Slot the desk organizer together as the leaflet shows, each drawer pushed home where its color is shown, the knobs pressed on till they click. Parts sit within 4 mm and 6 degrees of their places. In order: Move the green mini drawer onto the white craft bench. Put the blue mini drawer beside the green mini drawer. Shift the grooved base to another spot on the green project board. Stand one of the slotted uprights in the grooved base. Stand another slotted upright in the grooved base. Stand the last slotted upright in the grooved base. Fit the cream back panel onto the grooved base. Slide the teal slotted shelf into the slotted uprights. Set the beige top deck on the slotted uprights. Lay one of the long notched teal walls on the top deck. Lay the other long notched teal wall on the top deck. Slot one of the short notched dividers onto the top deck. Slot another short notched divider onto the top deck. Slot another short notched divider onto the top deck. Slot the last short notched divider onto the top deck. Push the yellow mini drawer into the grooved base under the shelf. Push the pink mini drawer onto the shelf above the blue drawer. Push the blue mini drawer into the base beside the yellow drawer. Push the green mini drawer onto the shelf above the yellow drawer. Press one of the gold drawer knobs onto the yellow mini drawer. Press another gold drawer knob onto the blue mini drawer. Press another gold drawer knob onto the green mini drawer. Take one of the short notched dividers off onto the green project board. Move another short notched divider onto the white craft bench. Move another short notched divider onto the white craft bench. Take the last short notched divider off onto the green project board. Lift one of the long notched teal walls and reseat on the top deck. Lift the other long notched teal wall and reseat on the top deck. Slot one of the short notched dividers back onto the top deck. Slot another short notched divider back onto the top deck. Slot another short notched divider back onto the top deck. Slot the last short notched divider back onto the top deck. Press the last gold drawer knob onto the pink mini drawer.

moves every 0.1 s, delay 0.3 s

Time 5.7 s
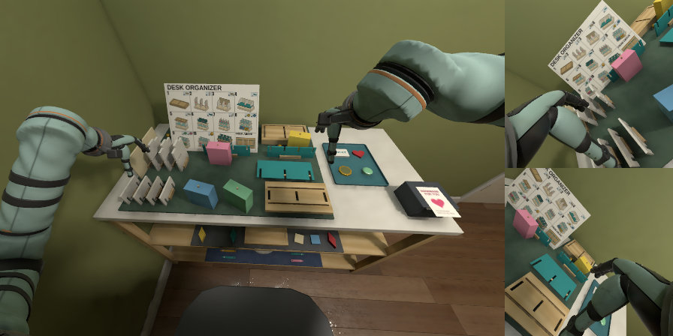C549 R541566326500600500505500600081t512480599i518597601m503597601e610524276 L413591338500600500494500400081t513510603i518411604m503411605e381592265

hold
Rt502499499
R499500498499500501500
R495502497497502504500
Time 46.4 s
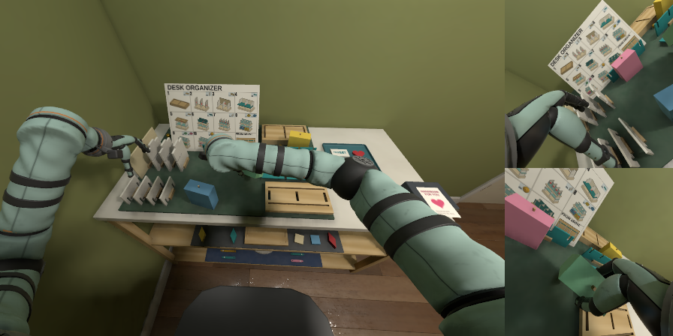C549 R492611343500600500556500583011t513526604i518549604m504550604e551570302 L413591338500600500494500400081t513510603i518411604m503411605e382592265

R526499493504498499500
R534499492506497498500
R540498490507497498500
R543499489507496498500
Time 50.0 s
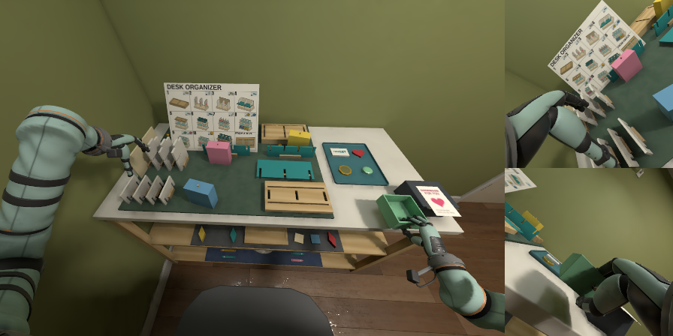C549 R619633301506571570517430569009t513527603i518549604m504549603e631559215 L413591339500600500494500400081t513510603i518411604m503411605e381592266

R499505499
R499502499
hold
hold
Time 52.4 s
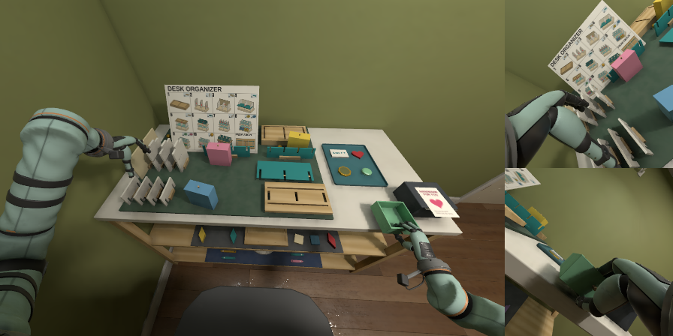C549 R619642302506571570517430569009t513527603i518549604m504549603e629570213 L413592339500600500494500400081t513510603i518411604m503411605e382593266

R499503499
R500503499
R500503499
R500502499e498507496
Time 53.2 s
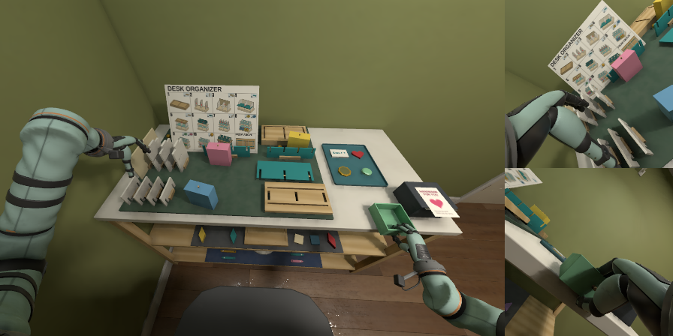C549 R619645301507571570516430569010t512527603i518549604m504549603e628573212 L413592339500600500494500400081t513510603i518411604m503411605e382593266

hold
hold
hold
hold
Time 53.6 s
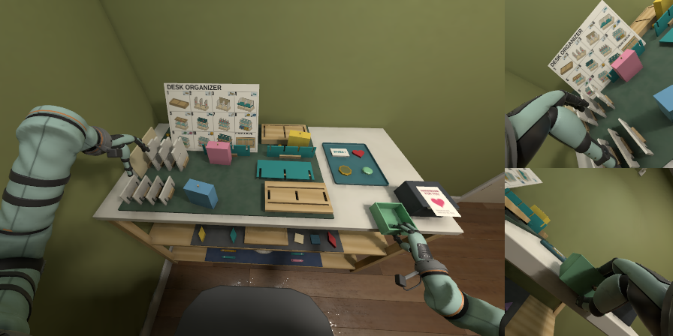C549 R619644301506571570516430569010t513527604i518549604m504549603e628573212 L413591339500600500494500400081t513510603i518411604m503411605e381592265

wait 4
Rt502509497m500497499
Rt501504499i500499500m500499500
Rt500499500i500501500m500501500
hold
Rt500499500i500502500m500502500
Rt500498500i500503500m500503500
Rt500497500i500504500m500505500
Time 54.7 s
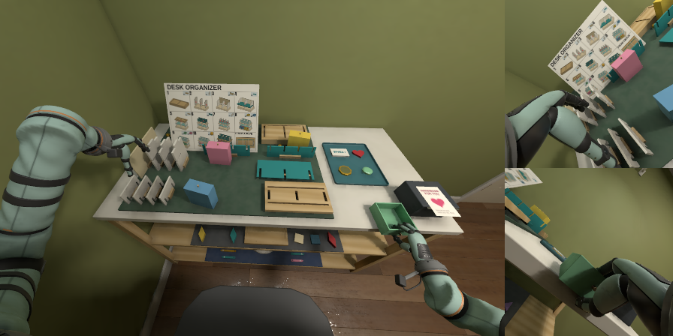C549 R619644301506571570516430569011t513526604i518550604m504549604e628573212 L413591339500600500494500400081t513510603i518411604m503411605e381592265

Rt500489500i500511501m500511501
Rt500485500i500516501m500516501
Rt500482501i500519501m500519502
Rt500481500i500519500m500519501
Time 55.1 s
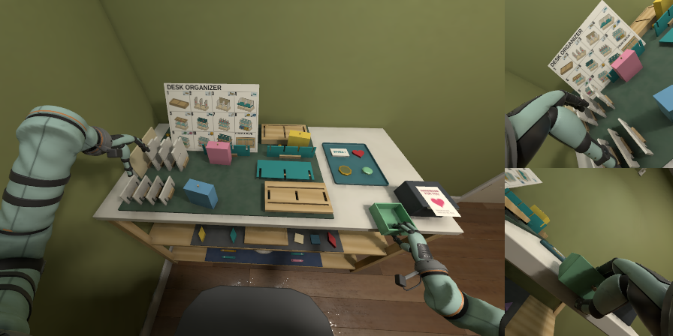C549 R619644301506571570516430569019t512523604i518554604m503554604e628573212 L413591339500600500494500400081t513510603i518411604m503411605e381592265

Rt500482500i500519500m500519501
Rt501485498m500516499
Ri500508498m500510499
hold
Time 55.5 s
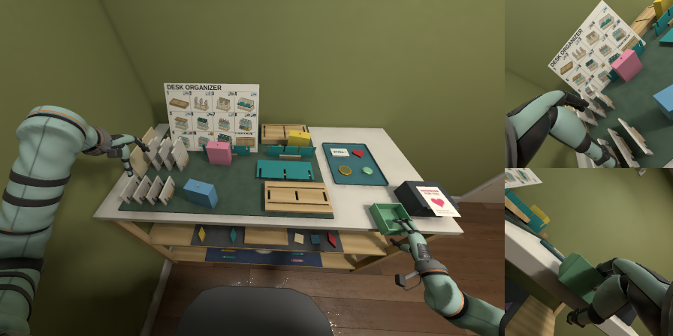C549 R619644301506571570517430569063t512501605i518577606m503577606e628573212 L413591339500600500494500400081t513510603i518411604m503411605e381592265

Rt500499500
Ri500504499
hold
hold
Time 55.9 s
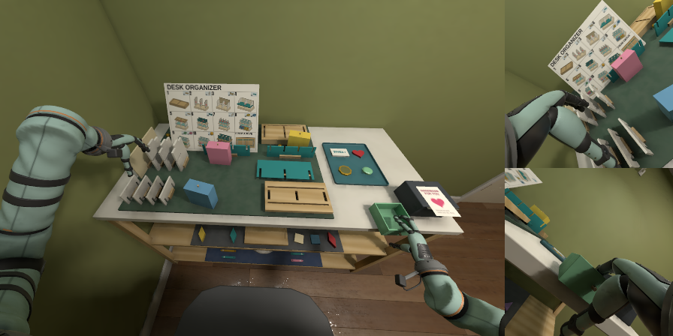C549 R619644301506571570517430569081t513490603i518585605m503589605e628573212 L413591339500600500494500400081t513510603i518411604m503411605e381592265

hold
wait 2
R499497499
R500494497
R500491496
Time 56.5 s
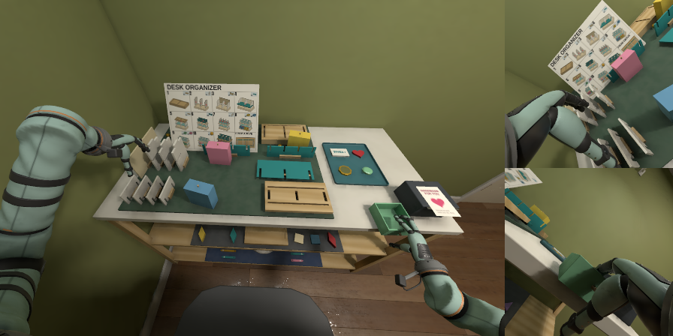C549 R619644301506571570517430569081t513490603i518588604m503589605e628573212 L413591339500600500494500400081t513510603i518411604m503411605e381592265

R500487495
R500482494
R499476494
R495473496500500500500 L499497499
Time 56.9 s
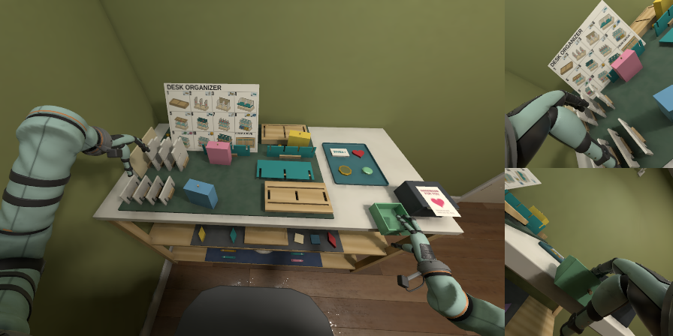C549 R619642300506571570517430569081t513490603i518588604m503589605e629571211 L413591339500600500494500400081t513510603i518411604m503411605e381592265

R491472501499500500500i500499500m500499500 L498495500
R484474508497500500500t500501500 L497492500
R476477513495501501500t500502500i500499500m500498500 L497488500
R470482516493501501500t500505501i500499500m500497500 L497485501
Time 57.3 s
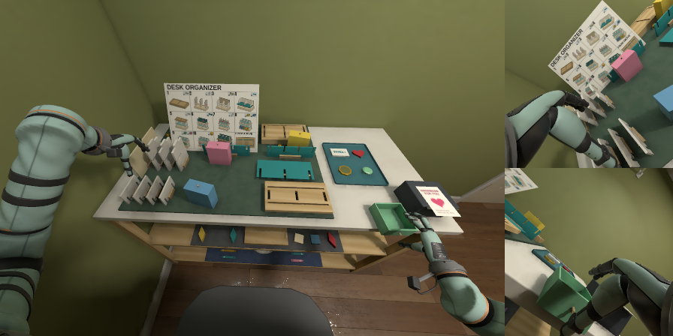C549 R618632298506571570517430570081t513490603i518588605m503589605e630561211 L413590339500600500494500400081t513510603i518411604m503411605e381592266

R465485518492501501500t500502501i500501500e501500515 L496483502
R463486519492501501500e501508517 L496481502
R463487520492501501500t500501500m500498500e500516517 L496481502
R464487521491501502500t500505501e498521521 L496481501
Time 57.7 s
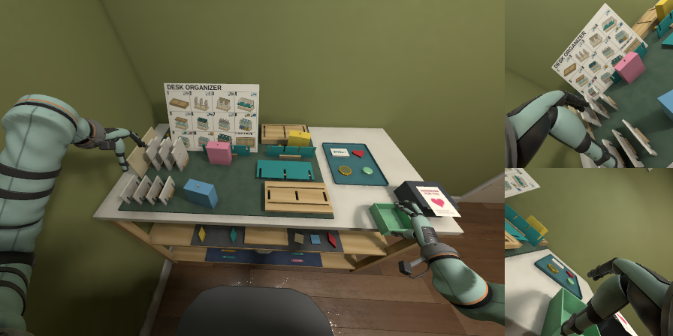C549 R607623305507578563519437576079t513493604i517582606m503587605e632554215 L412585340500600500494500400081t513510603i518411604m503411605e379588267

R464487522491501502500t500509502i500498501m500497501e497525525 L495482501
R464488522491501501500t500501500i500498500e494529531 L495483501
R463487523491501501500t500502500i500501500m500498500e490530536 L496482502
R463488522491501502500t500497499i500502499e486530539 L496481502
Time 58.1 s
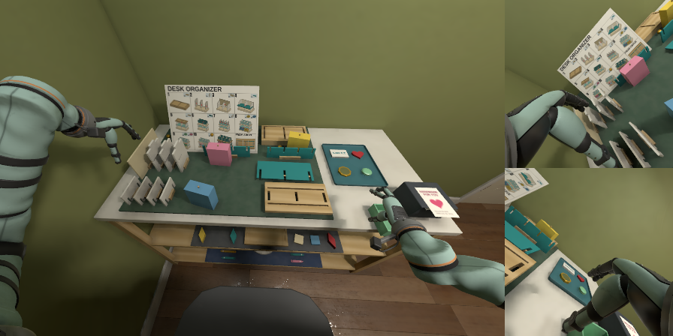C549 R591619315506585552522448582077t513496605i518585606m503585605e632561224 L410579341500600500494500400081t513510603i518411604m503411605e378582270

R464488521491501502500t500499500i500498500m500501500e482529542 L496481502
R464489520491501501500t500502500m500499500e478527545 L496481502
R463489519491501501500t500501500i500499500m500498500 L496481502
R463489518492501502500t500499500i500501500m500500499 L496484501
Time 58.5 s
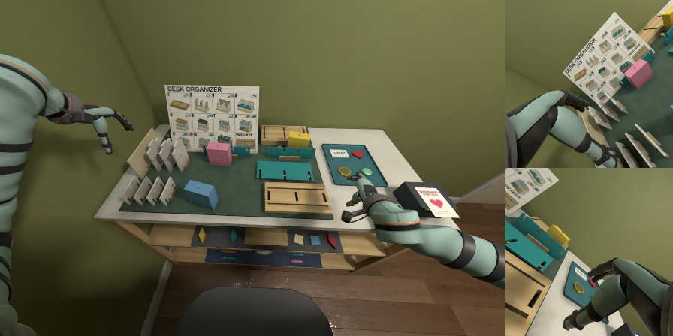C549 R575615325505591540525460588073t513498605i518584606m503582605e628575239 L408571342500600500494500400081t513510603i518411604m503411605e376576272

R462490515493501502500t500503500i500498500m500499500 L497486501
R461491510494501501500t500500499i500499499m500498500 L498489500
R460493505495501500500t500502499i500497499m500497500e464512534 L498492499
R459495500496500500500t500501500i500499500
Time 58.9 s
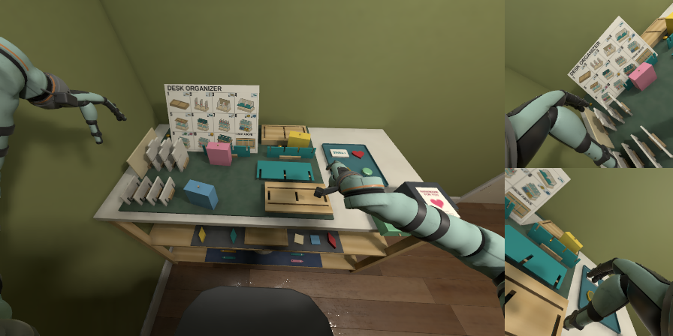C549 R559611333503596528527473592072t513498605i518583606m503582605e617585259 L406564343500600500494500400081t513510603i518411604m503411605e375570274

R461497497497500501500t500508501i500495501m500496500 L501497499
R476498497t499500500i500499500m500499500
hold
Rm500501500
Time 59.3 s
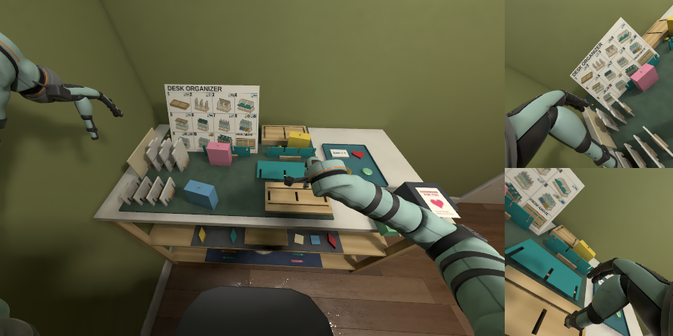C549 R541609336503598520528480594066t513500605i518579605m503579605e601592274 L406562344500600500494500400081t513510603i518411604m503411605e375567274

R502499499
Rt500499500
L500499499
hold
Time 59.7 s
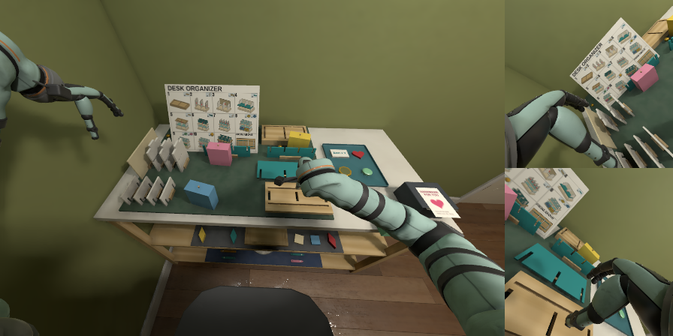C549 R537609335503598519528481594065t512501605i518578605m503578605e595594277 L406562344500600500494500400081t513510603i518411604m503411605e375567274

R502499499
hold
hold
hold
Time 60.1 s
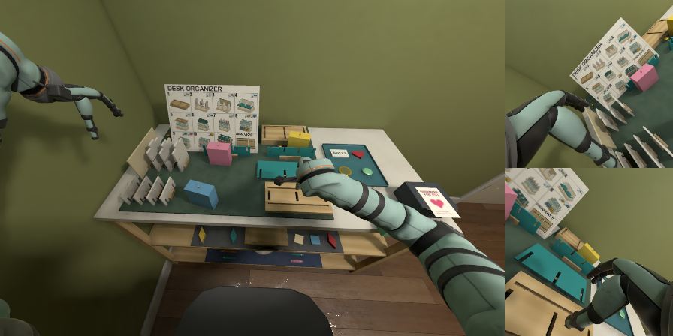C549 R537609335503598519528481594066t512500605i518578605m503578605e595594277 L406562344500600500494500400081t513510603i518411604m503411605e375567274

hold
R481498498499500500500
R462498497498501500500
R456498497497501500500e455509517
R456497496497500500500e456506514
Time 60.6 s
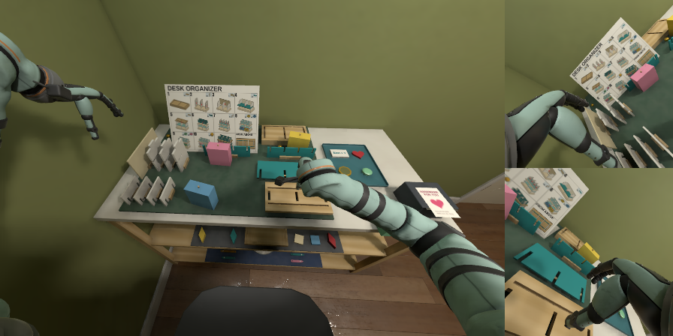C549 R537609335503598520528481594066t512500605i518578605m503578605e595594277 L406562344500600500494500400081t513510603i518411604m503411605e375567274

R457497496498500501500e455506510
R458497496498500501500e456504507
R458498495498500501500e457500506
R457499496498500501500e458496506
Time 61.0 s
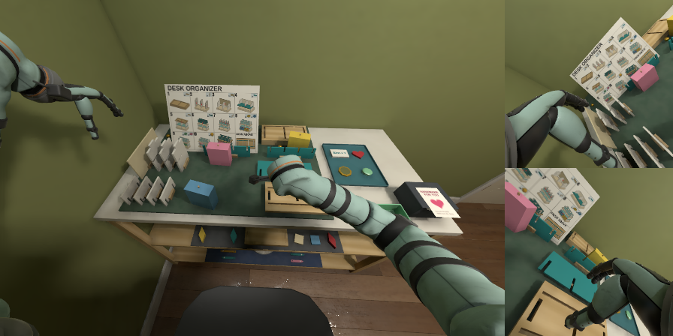C549 R519609335503599515529485595066t512500605i518578605m503578605e577599283 L406562344500600500494500400081t513510603i518411604m503411605e376567274

R457499496497500501500e460493505
R458498497497501501500e461489505
R458497497498501501500e463486505
R458498496498500501500e468479509
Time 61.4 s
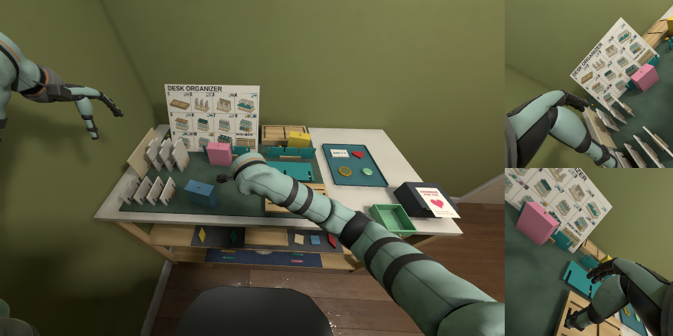C549 R500609334502599511529489595066t512500605i518578605m503578605e557600286 L406562344500600500494500400081t513510603i518411604m503411605e375567274

R458499496498499501500e474468515
R459499496498500501500e475460517
R460498497497501502500e472458512
R460498498497500502500e468460505
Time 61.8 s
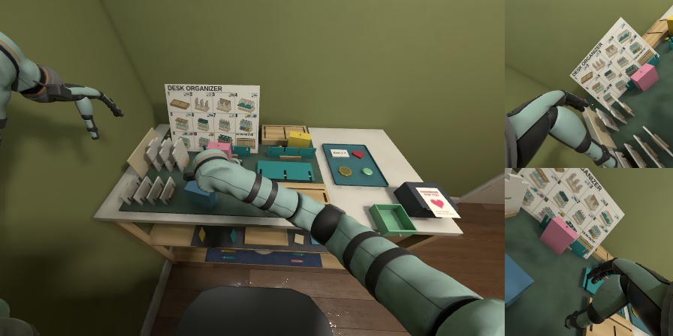C549 R481609333502600507530493595066t512500605i518578605m503578605e540594289 L406562344500600500494500400081t513510603i518411604m503411605e376567274

R465500498498500502500e470467500
R473503498499500502500e475476497
R484507499e484484497
R493510500499500501500e491489498
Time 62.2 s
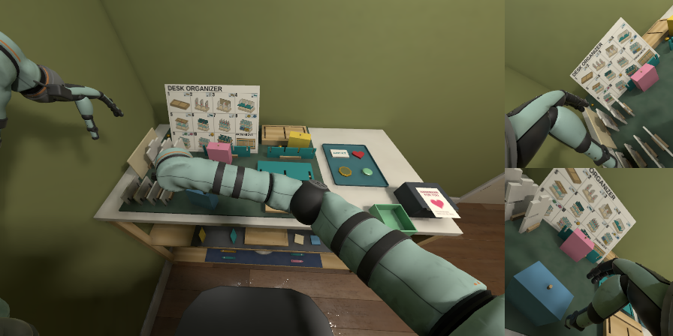C549 R462610332502600503531497595066t512500605i518578605m503578605e527577293 L406562344500600500494500400081t513510603i518411604m503411605e376567274

R499513500e496493500
R501514500e499496501
R501513500e499497500
R501511500e498498499
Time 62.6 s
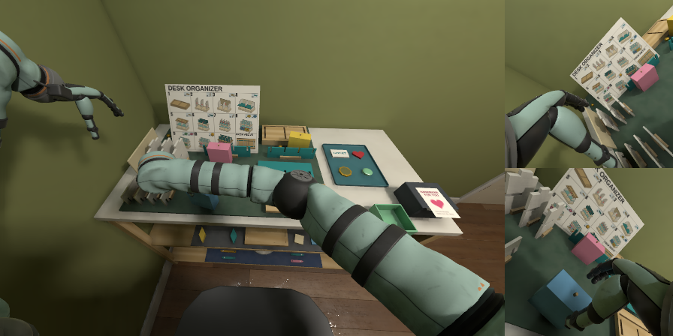C549 R453613332501600501531499595066t512500605i518578605m503578605e519569292 L406562344500600500494500400081t513510603i518411604m503411605e376567274

R501507499e498498498
R501503498e499498499
Re499498499
hold
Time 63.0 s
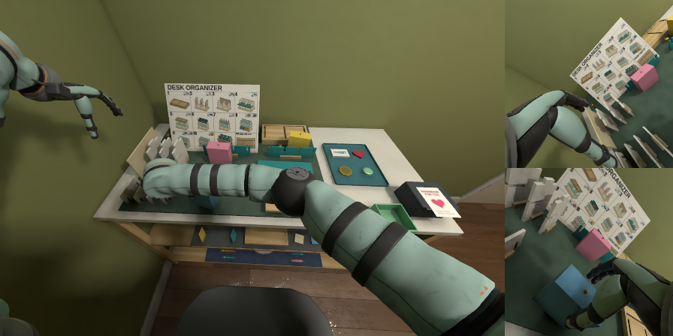C549 R453619332501600501531499595066t512500605i518578605m503578605e518567292 L406561344500600500494500400081t513510603i518411604m503411605e376567274

hold
hold
hold
hold
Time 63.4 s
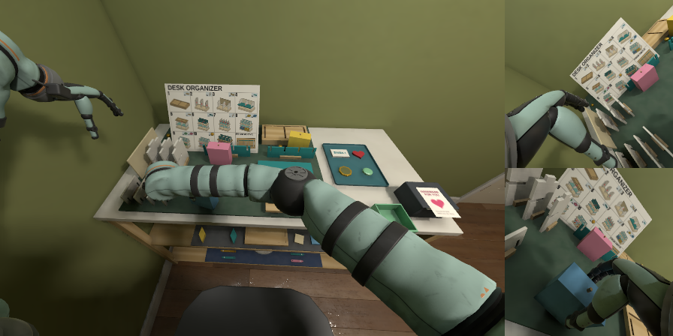C549 R453621333501600501531499595066t512500605i518578605m503578605e518566292 L406562344500600500494500400081t513510603i518411604m503411605e376567274

L502497498
R502498498 L502496498
L502497498
Le503504503
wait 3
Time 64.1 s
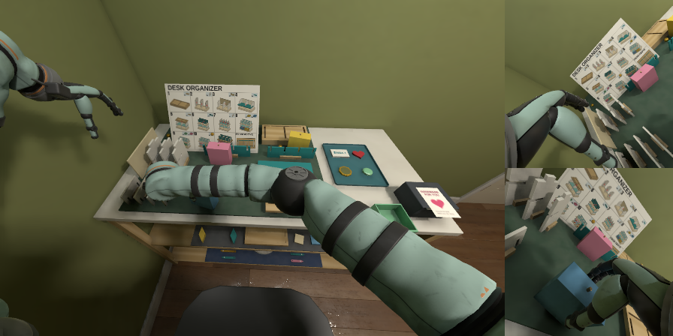C549 R453621332501600501531499595066t512500605i518578605m503578605e518566292 L406561344500600500494500400081t513510603i518411604m503411605e376566274

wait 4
Rt500502500i500496500m500497500
Rt500507500i500491500m500491500
Rt500511500i500487500m500488500
Rt500511500i500489500m500489500
Rt500509500i500495500m500495500
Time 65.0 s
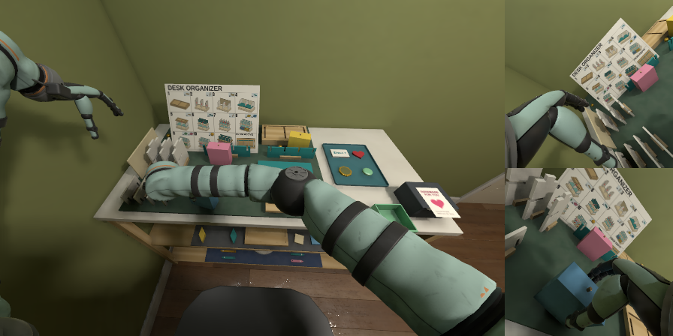C549 R453621332501600501531499595063t512501605i518576605m504577605e518566292 L406561344500600500494500400081t513510603i518411604m503411605e376567275

Rt500503500i500497500m500497500
Rt500503500i500499500
Ri500497500
Rt501507499i500494500m500497500
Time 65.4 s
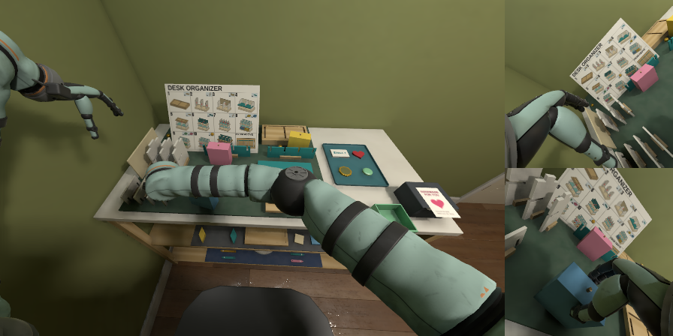C549 R453621332501600501531499595040t513513605i517565605m504565605e518566292 L406561344500600500494500400081t513510603i518411604m503411605e376567275

Rt501512498i500491499m500496499
hold
hold
R501497499t500509498i500493498m500494499e499495500
R501496499i500493499e499491501
